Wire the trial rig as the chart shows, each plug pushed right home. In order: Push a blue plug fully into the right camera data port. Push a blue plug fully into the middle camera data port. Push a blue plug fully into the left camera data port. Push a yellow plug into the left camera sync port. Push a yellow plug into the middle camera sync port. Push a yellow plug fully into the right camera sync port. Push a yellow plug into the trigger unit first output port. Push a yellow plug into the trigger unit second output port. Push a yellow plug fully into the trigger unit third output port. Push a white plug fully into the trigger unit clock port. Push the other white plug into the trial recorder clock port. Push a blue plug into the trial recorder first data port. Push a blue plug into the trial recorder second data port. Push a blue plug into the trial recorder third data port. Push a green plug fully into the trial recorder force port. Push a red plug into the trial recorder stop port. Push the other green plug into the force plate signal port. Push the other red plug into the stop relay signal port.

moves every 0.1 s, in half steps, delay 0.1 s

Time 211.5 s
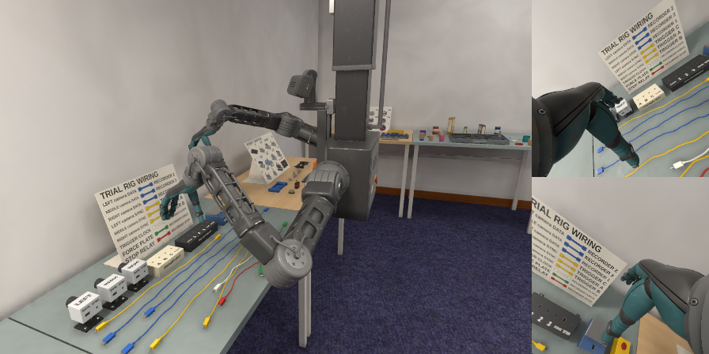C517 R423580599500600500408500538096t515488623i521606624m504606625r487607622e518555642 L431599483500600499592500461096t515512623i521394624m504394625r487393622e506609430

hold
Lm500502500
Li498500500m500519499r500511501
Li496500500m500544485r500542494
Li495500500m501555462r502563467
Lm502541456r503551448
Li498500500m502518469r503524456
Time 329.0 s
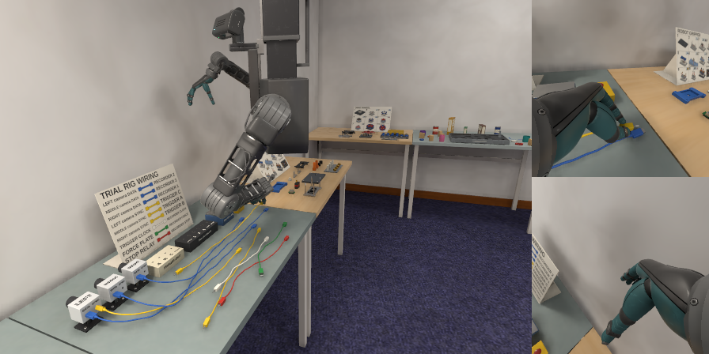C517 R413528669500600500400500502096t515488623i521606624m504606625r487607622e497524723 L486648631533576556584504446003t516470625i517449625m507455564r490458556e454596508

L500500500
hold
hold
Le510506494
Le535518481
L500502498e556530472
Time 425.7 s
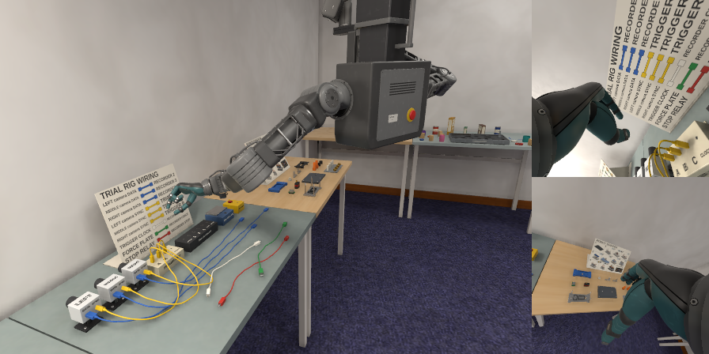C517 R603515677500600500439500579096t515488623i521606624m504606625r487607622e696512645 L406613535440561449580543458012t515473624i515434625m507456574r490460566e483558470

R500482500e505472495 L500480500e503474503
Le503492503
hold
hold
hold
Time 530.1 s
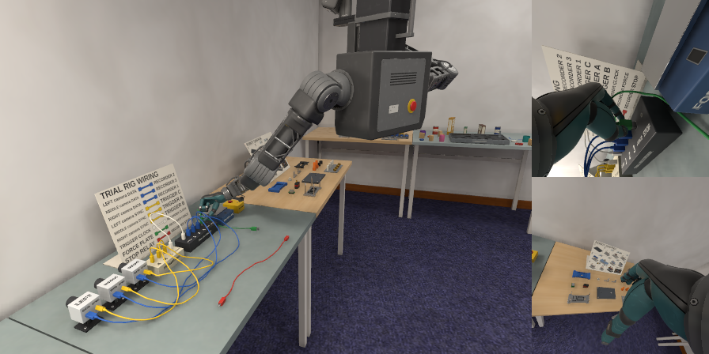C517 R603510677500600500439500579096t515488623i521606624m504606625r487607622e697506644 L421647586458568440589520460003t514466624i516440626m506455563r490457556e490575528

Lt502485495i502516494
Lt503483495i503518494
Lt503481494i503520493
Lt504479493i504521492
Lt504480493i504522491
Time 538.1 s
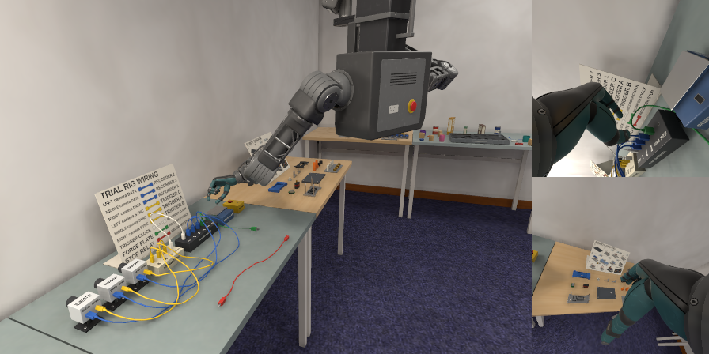C517 R603510677500600500439500579096t515488623i521606624m504606625r487607622e697506644 L434627596455567441589527462015t515474624i516432625m507457574r490460566e489575528

L506424501
L500442500
L500458500
L498478500
L498492500
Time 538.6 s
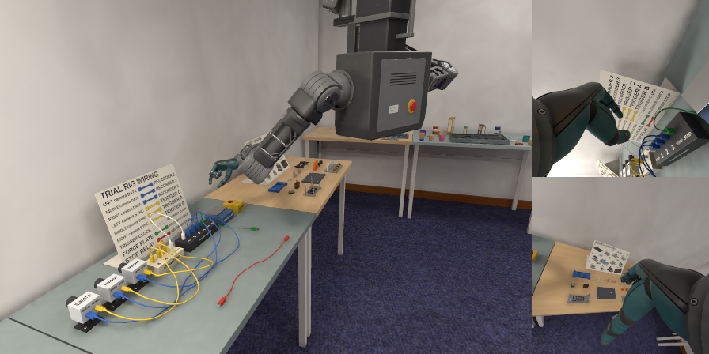C517 R603510677500600500439500579096t515488623i521606624m504606625r487607622e697506644 L436609597455567441589527463015t515474624i516432625m507457574r490460566e485572525

L500500500
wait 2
R500504500 L500504500
R500518500e500516500 L500516500e498514500
R500534500e500534500 L500536500e498532500
R500550500e500548498 L500550498e500546500
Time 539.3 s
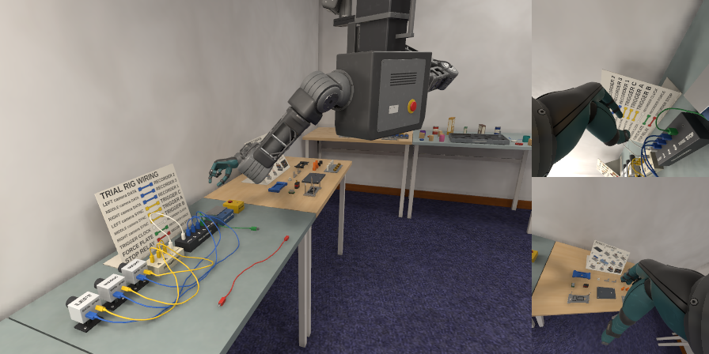C517 R603512677500600500439500579096t515488623i521606624m504606625r487607622e697507644 L436609597455567441589527463015t515474624i516432625m507457574r490460566e485573526

R500556500e503548497 L500556500e502548500
R500552500e503546497 L500550500e502546500
R500544500e500544500 L500546500e500544500
R500538500e498542502 L500538500e498544498
R500528500e495538505 L500528500e497538497
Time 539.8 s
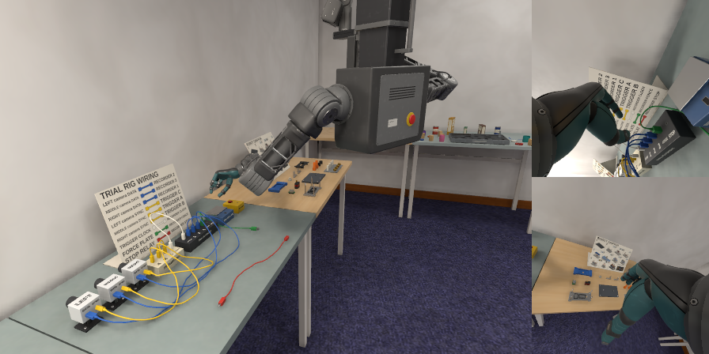C517 R603524677500600500439500579096t515488623i521606624m504606625r487607622e697519644 L436622597455567440589527463015t515474624i516432625m507457574r490460566e485584526

hold
hold
hold
hold
hold
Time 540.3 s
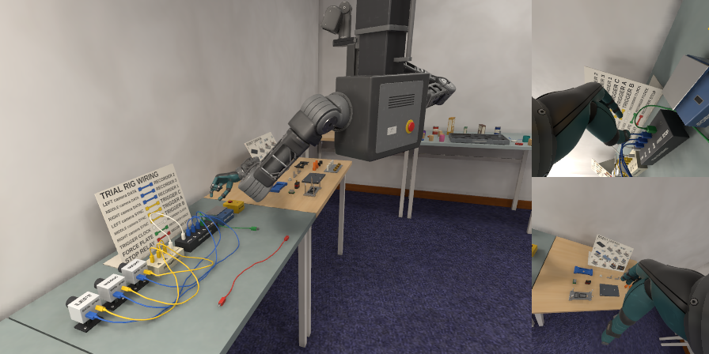C517 R602528677500600500439500579096t515488623i521606624m504606625r487607622e697523644 L436626597455567440589527463015t515474624i516432625m507457574r490460566e484589525

L502500492497506493500t500499500i500501500
L504500482494514488500t500496499i500504499m500500499
L505500470491522484500t499500500i500499500m500499500
L506504463488526479500t500494499i500506499m500500499r500500499
L508502457486532472500t501488497i501511497m500500497r500500497
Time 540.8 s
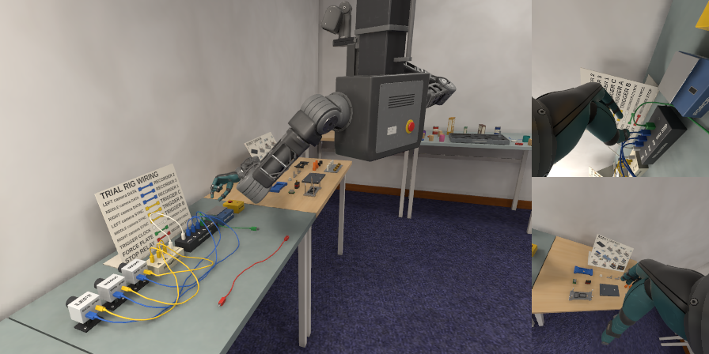C517 R603528677500600500439500579096t515488623i521606624m504606625r487607622e697523644 L437626594455568442587519455012t515472624i516434625m507457574r490460566e483588519

L509502453484536470500t502483495i502517495
L512502449483540467500t500506501i499495501m500500501r500500501
L512502447483540467500r500500503
L512500445483540467500
L511500443483538467500
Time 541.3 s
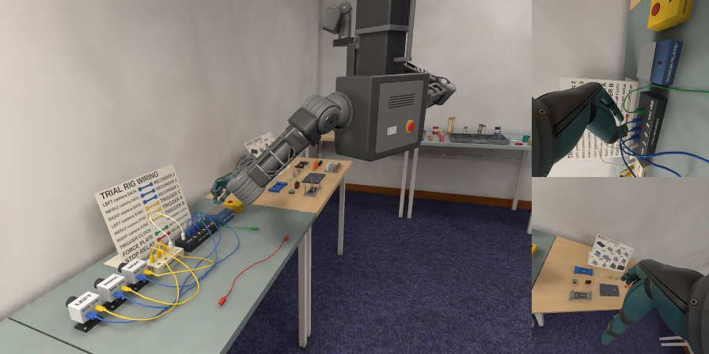C517 R603528677500600500439500579096t515488623i521606624m504606625r487607622e697523644 L439627582455571446569490429007t516469623i515437624m507457573r490460565e477581499

L511500443483538465500
L513500441483540465500
L515500436483540465500
L514500431483540467500
L514498429483538467500
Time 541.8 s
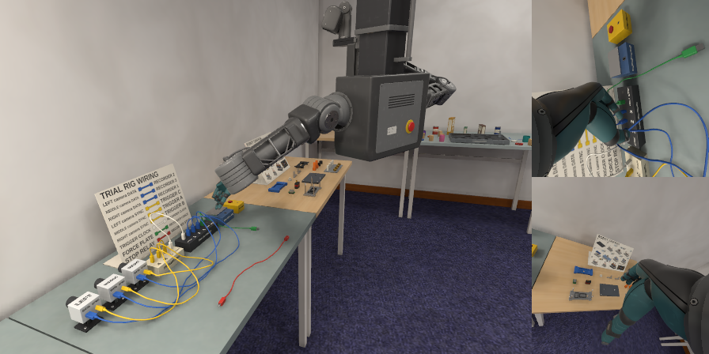C517 R603528677500600500439500579096t515488623i521606624m504606625r487607622e697523644 L443628567458576450534462414014t515474624i515434625m507457574r490460566e472563481

L514498427483538467500
L515498425483538465500
L515500424483540465500
L515500424483540465500
L515500424483538467500
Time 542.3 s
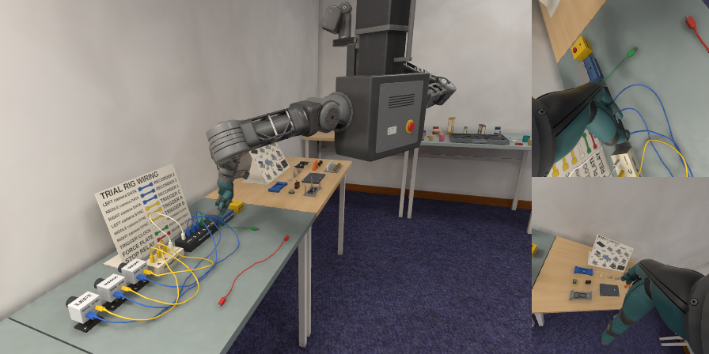C517 R603528677500600500439500579096t515488623i521606624m504606625r487607622e697523644 L447627548463580452490445417014t515474624i515434625m507457574r490460566e469537471

L513500423483538467500
L513500423481538467500
L513500423481540465500
L515500425481540465500
L515502424481540467500
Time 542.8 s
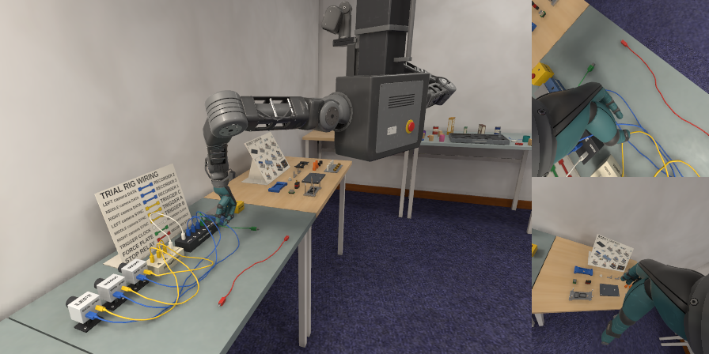C517 R603528677500600500439500579096t515488623i521606624m504606625r487607622e697523644 L451627528470582451448443437014t515474624i515434625m507457574r490460566e470520471

L517502424481540467500
L517506426483540467500
L514512427483540467500
L514518429481540467500
L516524432481540467500
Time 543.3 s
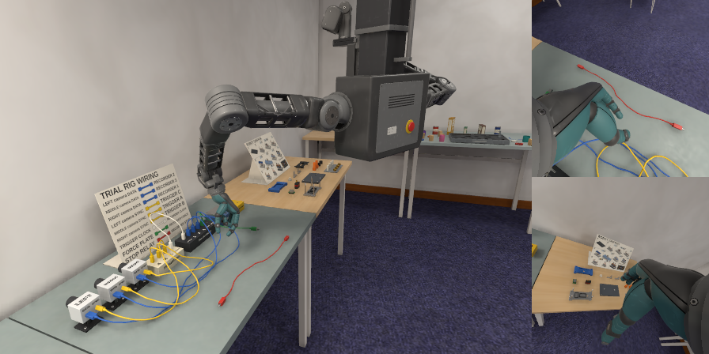C517 R603528677500600500439500579096t515488623i521606624m504606625r487607622e697523644 L456628509476582448416455469014t515474624i515434625m507457574r490460566e470518471

L515530434481540467500
L515536434481540467500
L515540436480540469500
L514544438482538469500
L512546439482536471500
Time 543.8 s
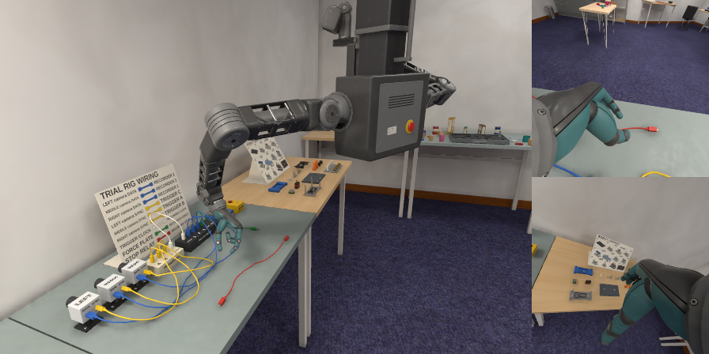C517 R603528677500600500439500579096t515488623i521606624m504606625r487607622e697523644 L460636492480580443402481508014t515474624i515434625m507457574r490460566e470530470

L507548442483532474500
L500554453488524481500
L492556465492516488500
L489548477497508495500
L489536487
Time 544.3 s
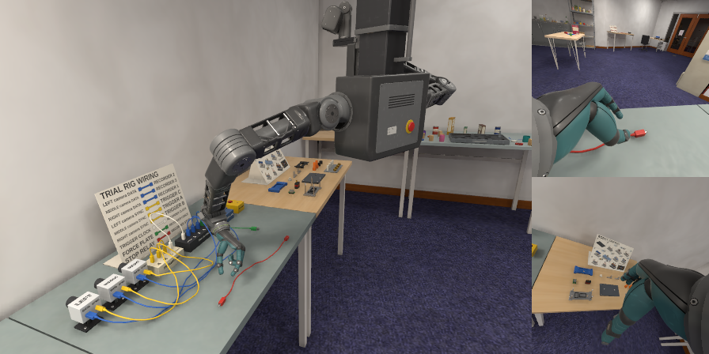C517 R603528677500600500439500579096t515488623i521606624m504606625r487607622e697523644 L461649479482577438405503532014t515474624i515434625m507457574r490460566e473548469

L491520494
hold
hold
hold
L496504489
L493510478
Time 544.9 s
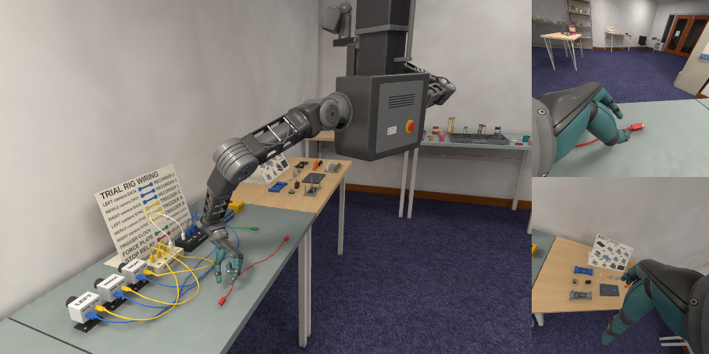C517 R603528677500600500439500579096t515488623i521606624m504606625r487607622e697523644 L459654477481577439406504533014t515474624i515434625m507457574r490460566e474552470

L490518465500498500500
L490522463
L493530468500498500500
L495532478
L496530489
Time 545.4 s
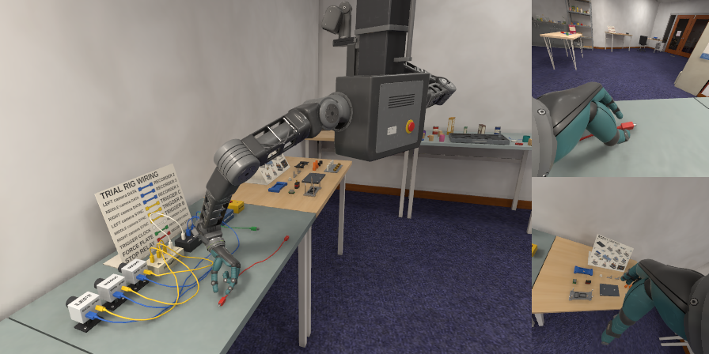C517 R603528677500600500439500579096t515488623i521606624m504606625r487607622e697523644 L457658470482577438405504532014t515474624i515434625m507457574r490460566e475554469

L497522495
L498512498
hold
hold
Lt498501501
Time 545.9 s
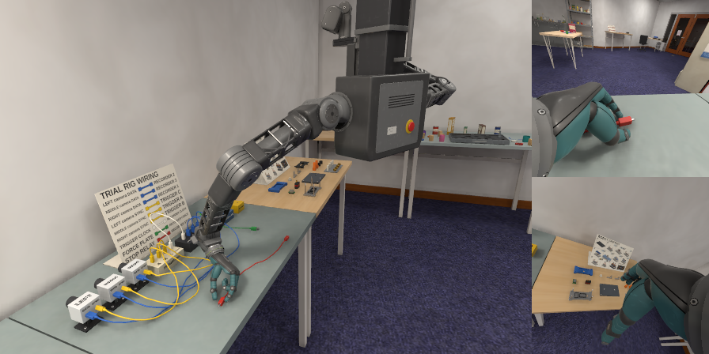C517 R603528677500600500439500579096t515488623i521606624m504606625r487607622e697523644 L456663468482577438405504532013t516473624i515433625m507457574r490460566e476558470

Lt498497501i500503501
hold
Lt498495500i500505500
Lt499494500i501507500
Lt499494500i501507500
Lt498494500i501506500
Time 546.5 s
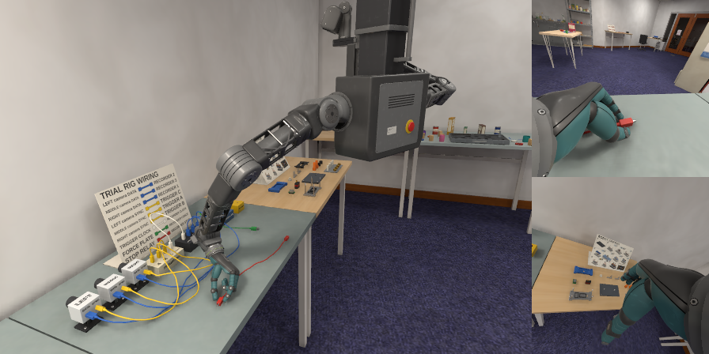C517 R602528677500600500439500579096t515488623i521606624m504606625r487607622e697523644 L456663468481577438405503532007t517469625i515438626m507457574r490460566e476558470

Lt498493499i501507499
Lt498494498i501506498
Lt499487495i502512495m500500498r500500497
Lt500480492i503518492m500500497
Lt500479492i503518492m500500497r500500497
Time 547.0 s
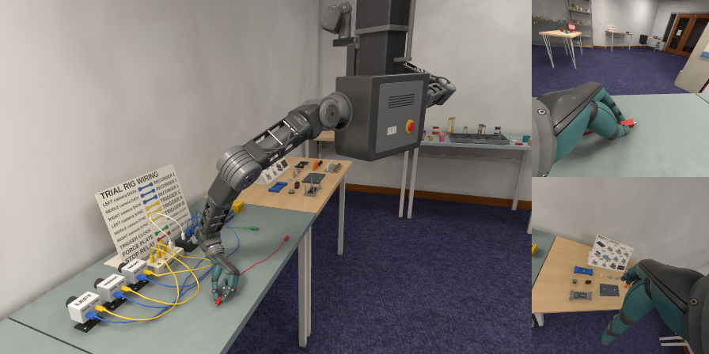C517 R602528677500600500439500579096t515488623i521606624m504606625r487607622e697523644 L456663468482577438405503532001t517466625i516443625m507457573r490460565e476558470

Lm500500497r500500497
Lm500500497r500500497
Lt499487496i502513496m500500497r500500497
Lt498491497i501508497m500500497r500499497
Lm500500497
L502492498t499488497i502512496m500500497r500499497
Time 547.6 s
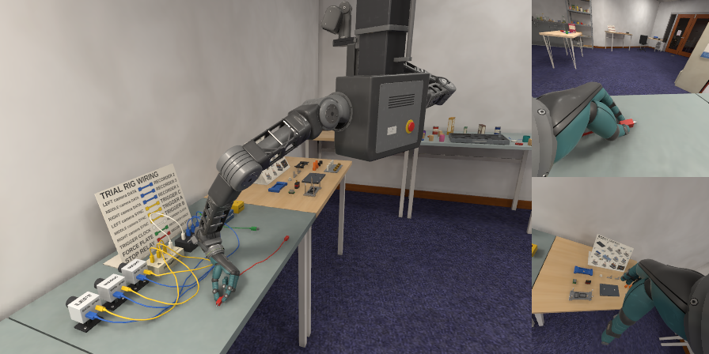C517 R602528677500600500439500579096t515488623i521606624m504606625r487607622e697523644 L456663468482577438405504532001t517466624i516443626m507456568r490459560e476558470

L504476499t499486496i502514495m500500497
L503454503500498502500t500488496i502512496m500500497r500499498
L502434511502496502500t500491497i501509497m500499498
L496416526503492507500t501490497i502510497r500499499
L490402545505486513500t501488496i502512496
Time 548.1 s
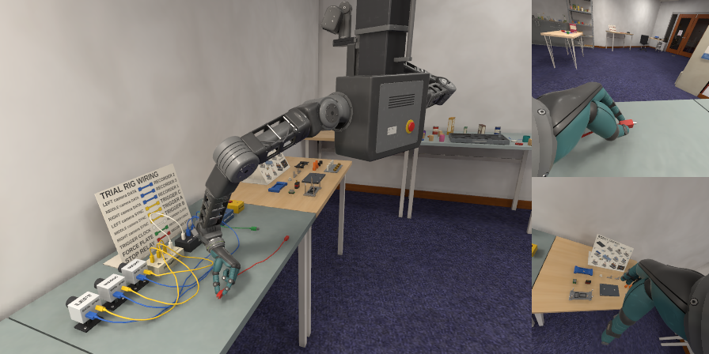C517 R603528677500600500439500579096t515488623i521606624m504606625r487607622e697523644 L457655469482577438405503531001t516466625i516443626m507456563r490458556e474549469

L484392562506480518500t501486496i502514495
L482384572508476520500t501484495i502516494
L480386580509474523500t501483494i503517493
L476388587510470527500t502481493i504519492e505416503
L475404593512466529500e508442500
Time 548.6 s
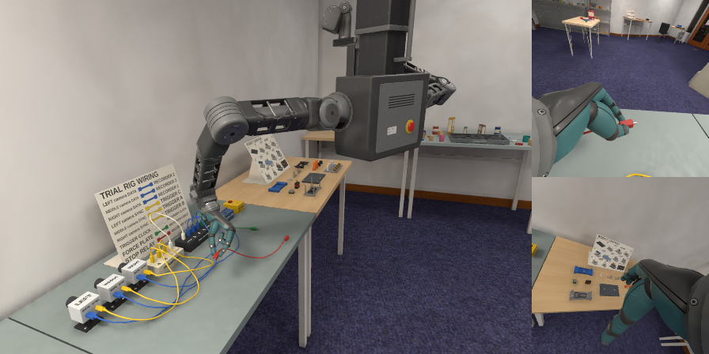C517 R603528677500600500439500579096t515488623i521606624m504606625r487607622e697523644 L454628484480577440402486515001t516465624i516443626m507455563r490457556e469522471

L475424593513464532500
L475450591513462532500
L476474587513460534500
L477492585513460534500t505484494i497518492
L479500583512462536500t506489497i496513495m500500499
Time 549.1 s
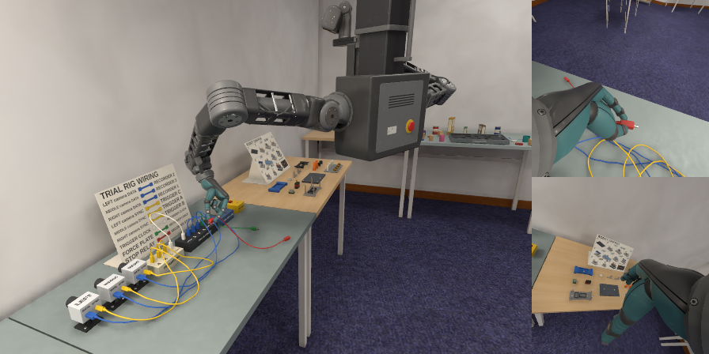C517 R603528677500600500439500579096t515488623i521606624m504606625r487607622e697523644 L447611507477577441411459482000t514464624i522443626m507455563r490457556e471515471

L479500581512462536500t506492498i498509497
L477500581514462536500t505489497i502510497
L477500581515462534500t501491497i501508497
L477500583513462534500t500490497i501510497
L479502583512462536500t500488497i502512496
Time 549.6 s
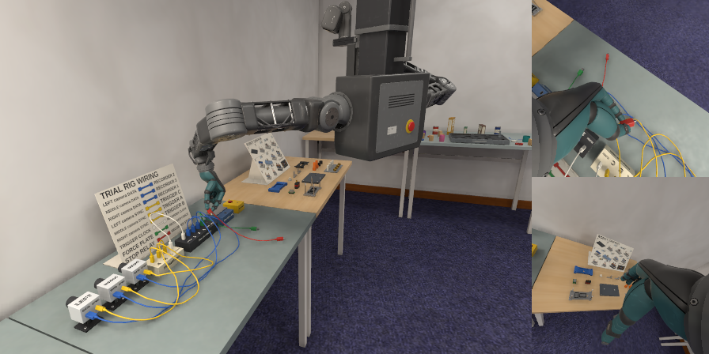C517 R603528677500600500439500579096t515488623i521606624m504606625r487607622e697523644 L441611528473576441439439450002t519466625i516443626m507455562r490457556e469526471

L477502581512464536500t500487496i502514495
L478502579512464536500t501485495i503516494
L477502581512462536500t501483494i503517493
L479504581512462536500t501482493i503519492
L480506580512462536500i503519492
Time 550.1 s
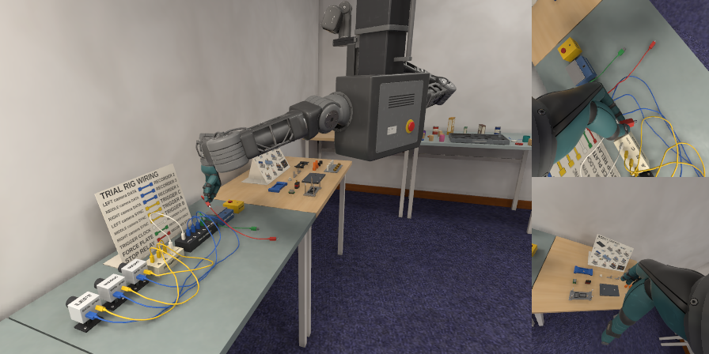C517 R603528677500600500439500579096t515488623i521606624m504606625r487607622e697523644 L435611549470573439479433429001t519465625i516443626m507455562r490457556e468549477

L479512573512462536500
L481518567512462536500
L484526560512464536500
L485532556510464537500
L486538552510462537500
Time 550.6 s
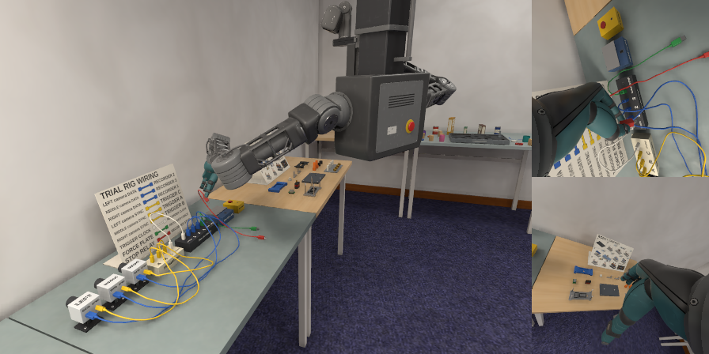C517 R603528677500600500439500579096t515488623i521606624m504606625r487607622e697523644 L430614567468571437524442422001t519465624i516443626m507455562r490457556e469565492

L486540552512462536500
L487542548512464536500
L487544546510464535500
L487546546510462535500
L485548546510462535500
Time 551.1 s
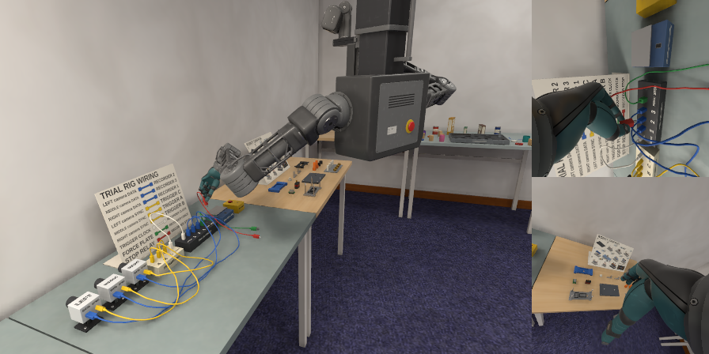C517 R603528677500600500439500579096t515488623i521606624m504606625r487607622e697523644 L427623581468568434564464432001t519465624i516443626m507455562r490457556e473577507

L486550544510464535500
L489552541509468533500t500482494
L492554533508474527500
L493558521506482520500
L496556509502490511500
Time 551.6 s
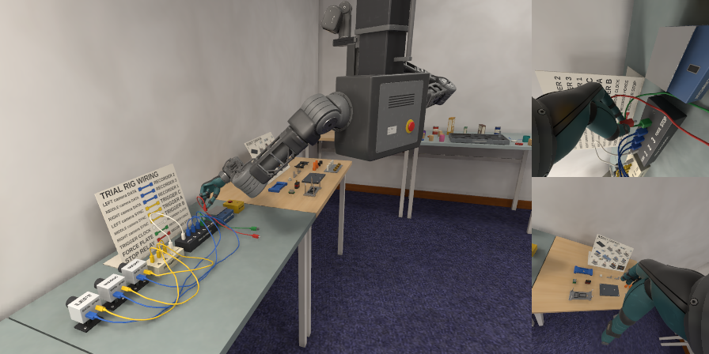C517 R603528677500600500439500579096t515488623i521606624m504606625r487607622e697523644 L424635592470566431588491453001t518465624i516443626m507455562r490457556e480585526

L499546504501496504500
L500530500t499485495i503516494
L500516498t498490497i502511496
Lt498492498i501509497
hold
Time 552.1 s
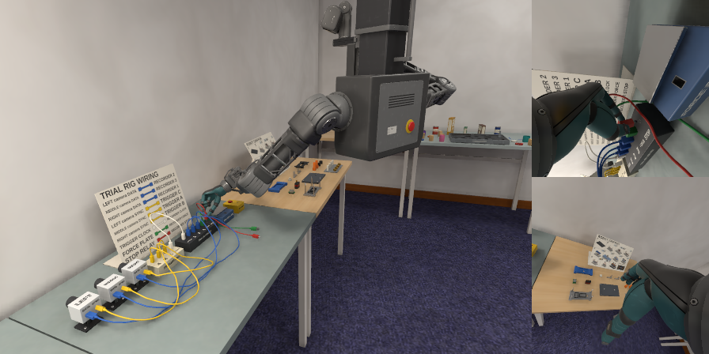C517 R603528677500600500439500579096t515488623i521606624m504606625r487607622e697523644 L423644593470565430590496458001t518465625i516443626m507455562r490457556e484587531

Lt500491497
Lm500500501
hold
hold
L502502500498500510500
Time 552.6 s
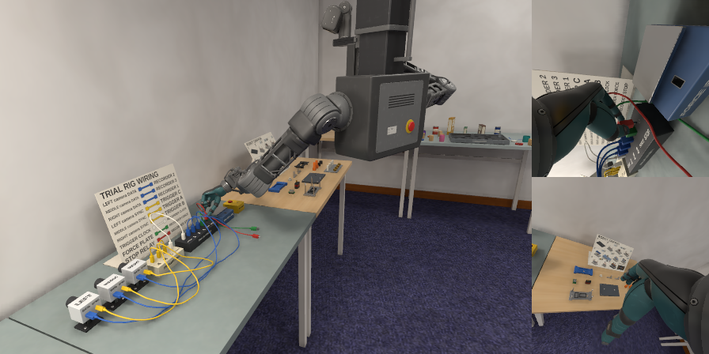C517 R603528677500600500439500579096t515488623i521606624m504606625r487607622e697523644 L423644593470565431590496457002t516466625i516443626m507455563r490457556e484587531

L504506501498500518500
L504510501
L502510500
L498510502
L500510502
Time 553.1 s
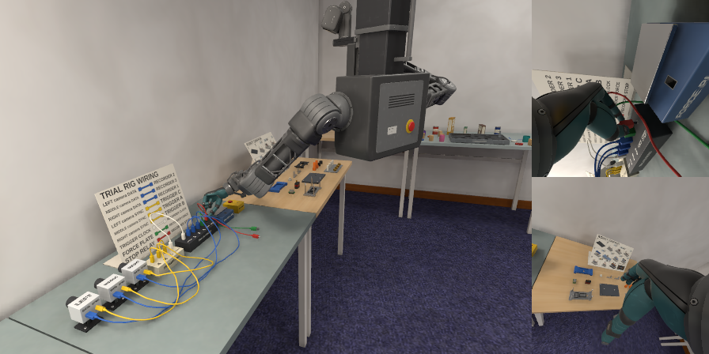C517 R603528677500600500439500579096t515488623i521606624m504606625r487607622e697523644 L424646593465562430590503457002t516466625i516443626m507455563r490457556e485588532

Lt502491498
L500504498t503490497i502510496
Lt503488497i502512496
Lt503486495i502513495
Lt503484495i503515495
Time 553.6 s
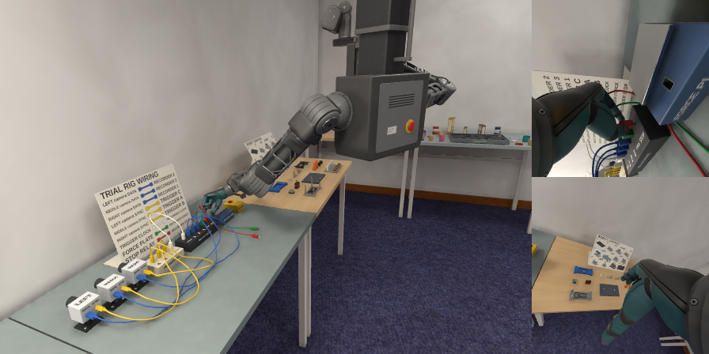C517 R602528677500600500439500579096t515488623i521606624m504606625r487607622e697523644 L423647594465562430590503457002t516466625i516443625m507455563r490457556e486588533

Lt503483494i503517493
Lt503482493i504519492
Lt503482494i503519492
hold
Lt500482493
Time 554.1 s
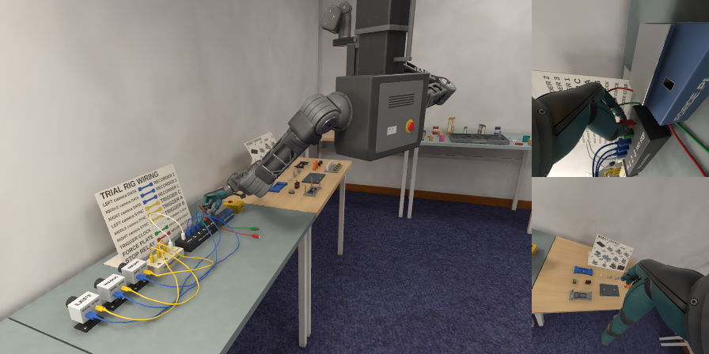C517 R602528677500600500439500579096t515488623i521606624m504606625r487607622e697523644 L423647594465562430590503457000t517465624i522443626m507455563r490457556e486588533

hold
hold
hold
hold
hold
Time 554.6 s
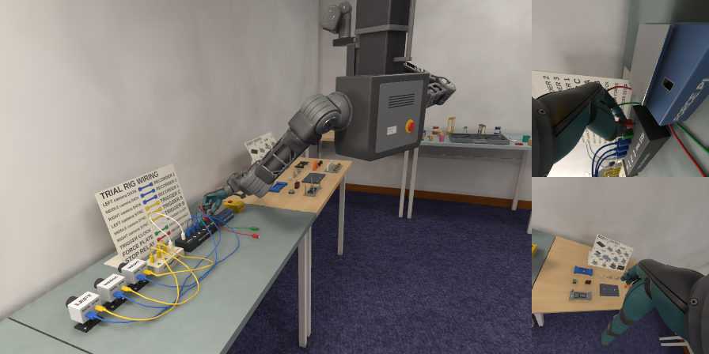C517 R602528677500600500439500579096t515488623i521606624m504606625r487607622e697523644 L423647594465562430590503457000t514462623i520444625m507455563r490457556e486588533

hold
hold
L500492498
L500484500
L498486500500500502500
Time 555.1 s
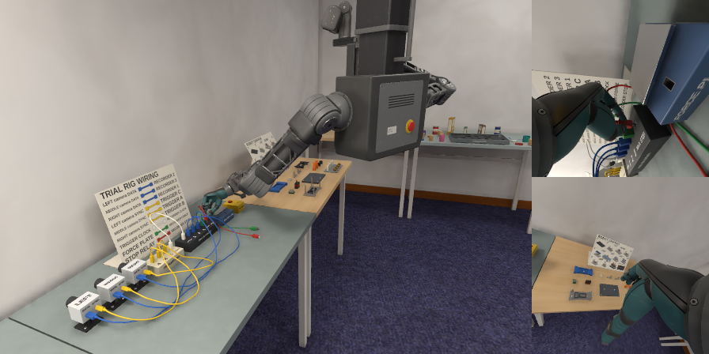C517 R603528677500600500439500579096t515488623i521606624m504606625r487607622e697523644 L423646594465562430590503457000t512462623i520445625m507455563r490457556e486588533

Lt505490497i498512495m500500499
Lt506495499i497508497
hold
Lt506492498i501508497
Lt502491497
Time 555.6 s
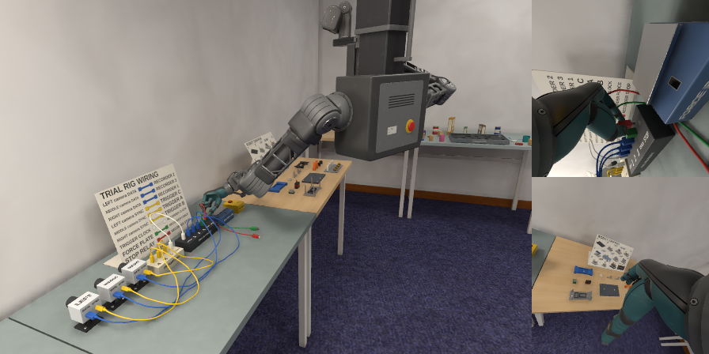C517 R603528677500600500439500579096t515488623i521606624m504606625r487607622e697523644 L423645594464562430590504457001t515465624i516444625m507455562r490457556e485588532

hold
hold
hold
L503500495506500493500
L506500491511500486500
